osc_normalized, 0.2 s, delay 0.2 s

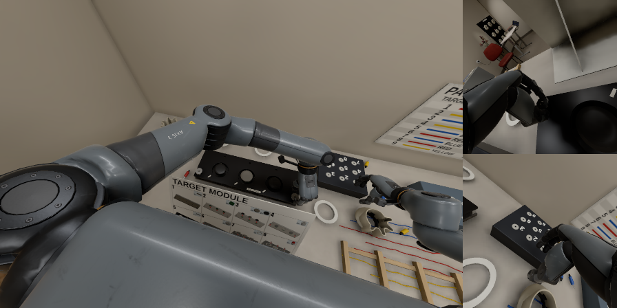R 451 -399 107, 0 1 -100, 100 2 0, 52, tips 17 12 124, 27 81 124, 6 81 125, -13 40 67. L 381 -176 57, 0 -1 -100, 90 44 0, 12, tips 18 -26 123, 25 -65 125, 6 -44 69, -13 -41 61. Base. Head 17 57. Camera 117 21 685, 52 16 -84, 29 -96 0

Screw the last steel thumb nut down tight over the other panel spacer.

[0.000, 0.000, 0.000, 0.000, 0.000, 0.000, -0.07, 0.000, 0.000, 0.000, 0.000, 0.000, 0.000, 0.000, 0.000, 0.000, 0.000, 0.000, 0.000, -0.010, 0.000, 0.000, -0.003, 0.001, -0.296, 0.79, 0.000, 0.000, 0.000, 0.000, 0.000, 0.000, 0.000, 0.000, 0.008, 0.000, 0.000, 0.000, 0.000, 0.000, 0.000, 0.000, 0.000]
